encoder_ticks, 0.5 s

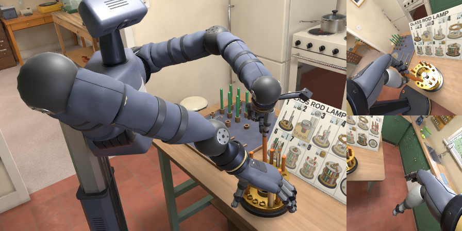R joints 6 135 -21 133 85 -23 50, 413 -373 340, 0 0 -100, 100 0 0, 96, tips 15 -12 123, 21 106 124, 4 106 125, -13 107 122, -28 104 102. L joints 108 -16 -106 65 -79 116 -23, 487 -70 332, 0 3 -100, -11 -99 -3, 4, tips 15 -36 125, 24 -55 125, 6 -56 126, -10 -43 56, -22 -42 51. Torso joints 782. Base. Camera 287 -917 892, -8 87 -49, 99 3 -11
2118,3580,1806,3559,3017,1791,2621,96,15,-12,123,21,106,124,4,106,125,-13,107,122,-28,104,102,3274,1867,843,2785,1148,3364,1791,4,15,-36,125,24,-55,125,6,-56,126,-10,-43,56,-22,-42,51,782,0,0,2048

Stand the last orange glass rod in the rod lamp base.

2117,3578,1802,3560,3007,1793,2627,96,15,-12,123,21,106,124,4,106,125,-13,107,122,-28,104,102,3179,1842,843,2752,1073,3352,1811,0,15,-50,120,22,-49,123,6,-48,123,-10,-43,56,-21,-42,51,784,0,0,2048
